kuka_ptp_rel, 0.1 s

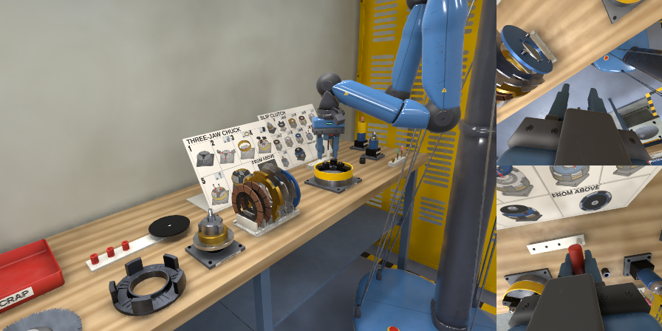R joints 19 4 94 0 -98 6, 438 -342 129, -1 -1 -100, -42 -91 1, 22. L joints 3 -13 127 0 -114 -72, 340 228 218, 1 0 -100, -93 -36 -1, 38. Torso joints 844. Base. Camera 165 1216 533, 40 -86 -33, -91 -40 -7

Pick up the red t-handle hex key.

R: PTP_REL {A1 -0.53, A2 -0.50, A3 2.99, A4 0.12, A5 -2.24, A6 -4.48}
R: GRIP(0.3)
